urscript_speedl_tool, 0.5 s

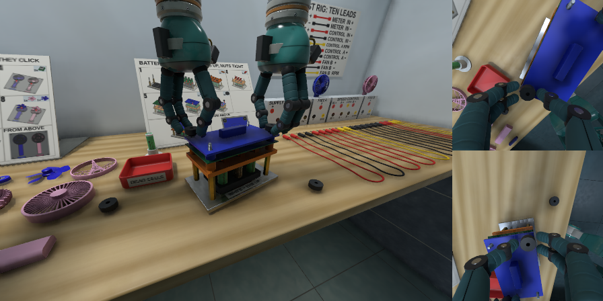R 88 75 284, 0 100 0, 46 0 -89, 28, tips 0 -23 146, 12 22 147, -12 22 146. L -62 74 264, 0 100 0, 82 0 -57, 27, tips 0 23 146, 12 -21 146, -12 -22 146. Head -6 25. Camera 201, 0 42 91, 100 0 0

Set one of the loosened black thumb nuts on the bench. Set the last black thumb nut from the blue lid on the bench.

speedl(in_tool([0.000, -0.001, 0.001, -0.01, -0.01, 0.90]), a=5) # right
rq_move(247) # right
set_thumb([0.000, 0.014, -0.003]) # right
set_index([0.000, -0.011, -0.002]) # right
set_middle([0.000, -0.009, 0.000]) # right
speedl(in_tool([-0.001, 0.001, 0.000, 0.00, 0.00, 0.89]), a=5) # left
rq_move(224) # left
set_thumb([0.000, -0.007, -0.001]) # left
set_index([0.000, 0.011, 0.000]) # left
set_middle([0.000, 0.010, 0.000]) # left
set_head([0.00, 0.00])
